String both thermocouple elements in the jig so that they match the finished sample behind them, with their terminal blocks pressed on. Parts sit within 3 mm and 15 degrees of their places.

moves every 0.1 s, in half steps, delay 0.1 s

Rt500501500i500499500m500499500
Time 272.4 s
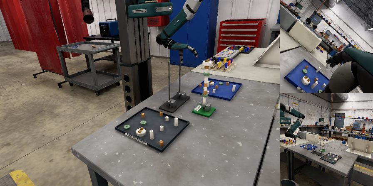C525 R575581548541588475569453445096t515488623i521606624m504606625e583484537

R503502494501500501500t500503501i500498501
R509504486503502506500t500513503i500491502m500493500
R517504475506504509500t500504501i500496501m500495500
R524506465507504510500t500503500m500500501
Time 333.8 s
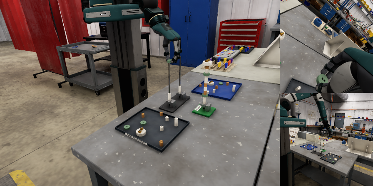C525 R531547432500600499559499419021t515528625i521564625m504564625e485418489

R543502570501486501500
R540502572500484500500
R535500578500484500500
R528500579500486500500
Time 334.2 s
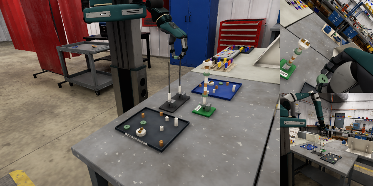C525 R539548447500600499568500427021t515528625i521564625m504564625e491416495

R523500581501486499500
R522502582501486499500
R523502581500484500500
R523502581500484500500t500508498m500499500
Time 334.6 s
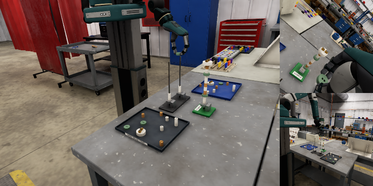C525 R543548464500600499576499435021t515528625i521564625m504564625e495413502

R522502579501484501500
R519502571501486501500
R516504560500488500500
R511510537
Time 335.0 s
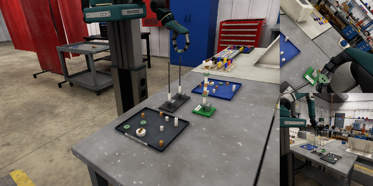C525 R547548479500600499582500443021t514528624i521564626m504565626e499412508

R506518517500498500500
hold
R500504503500500500500
hold
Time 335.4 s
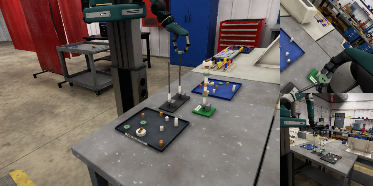C525 R548551481500600500583500444021t514528624i521564626m504565626e500414509

hold
hold
hold
R501500499
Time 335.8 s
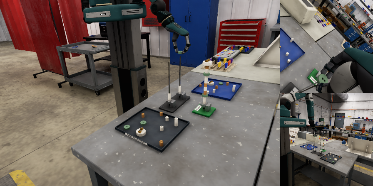C525 R548551481500600500583500444021t514528624i521564626m504565626e500414509

hold
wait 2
R499502499
R499504499
R499506499
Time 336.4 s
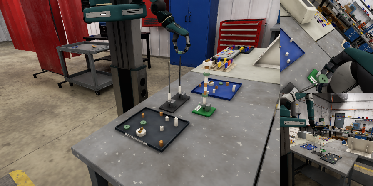C525 R548551481500600499583500444021t514528624i521564626m504565626e501415508

R497508500
R497508500t502507498m501497499
R499508499
R499506499
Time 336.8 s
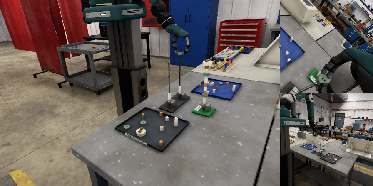C525 R548553480500600499583500444021t514528624i521564626m504565626e501416508

R499504499
R497502500
hold
hold
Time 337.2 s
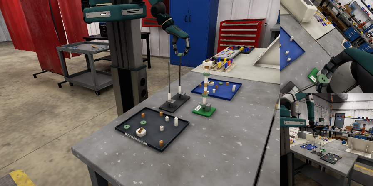C525 R547554480500600499583500444021t515528624i521564626m504564626e502416507

R500500500
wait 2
R500500500
hold
R500502500
R500504500
R500504500
R500504500
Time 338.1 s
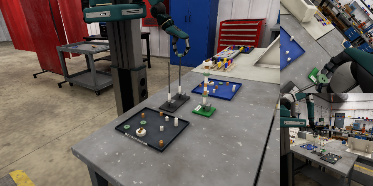C525 R548554480500600499583500444021t515528624i521564626m504564626e502417507

R500504500
R500504500
hold
R500502500
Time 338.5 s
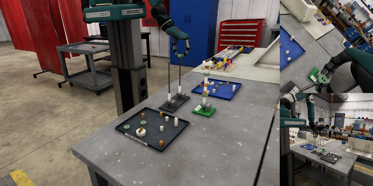C525 R548555480500600499583500444021t515528624i521564625m504564626e502418507

R500502500
hold
hold
hold
R499508501
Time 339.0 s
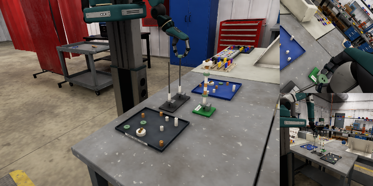C525 R548556480500600499583500444021t515528624i521564625m504564625e503418507

R499514501
R500516500
R500514500
hold
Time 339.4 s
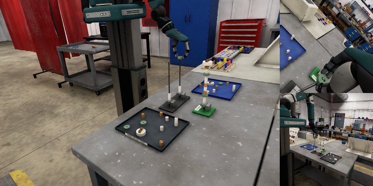C525 R548559480500600499583500444021t515528624i521564625m504564625e504421506

hold
hold
R499500499t500504500i500497500m500499500
Rt500501500i500499500m500499500
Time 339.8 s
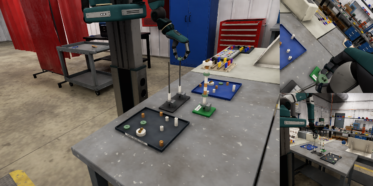C525 R547559480500600499583500444022t515528624i521565626m504564626e504421506

R500500500t500498500i500502500m500502500
Rt500496500i500504500m500504500
Rt500492500i500510500m500510500
hold
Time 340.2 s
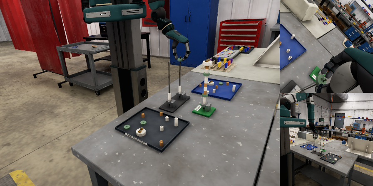C525 R548559480500600499583500444031t515523625i521569626m504569626e504421506

Rt500496500i500505500
hold
hold
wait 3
R499478501
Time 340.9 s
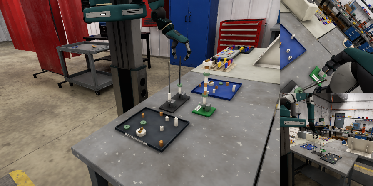C525 R548559480500600499583500444040t515519625i521575626m504575626e504421506

R499458501
R499448501
R499452501
R500470500
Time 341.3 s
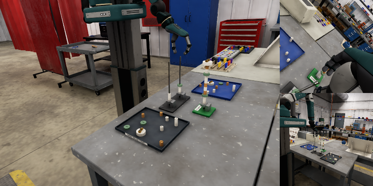C525 R547549480500600499583499444040t515519625i521575626m504575626e499413509

hold
hold
hold
B498500500
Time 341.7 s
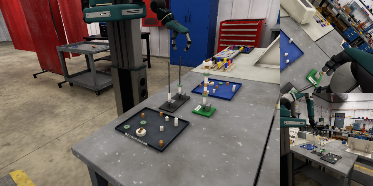C525 R547548480500600499583500444040t515519625i521575626m504575626e499412509

R500498500 B491500500
B481500500
B471500500
B462500500
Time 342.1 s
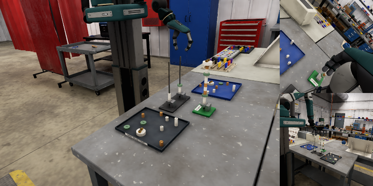C525 R552548486500600499583500444040t515519625i521575626m504575626e503412515

B454500500
B447500499
B440500499
B436500500
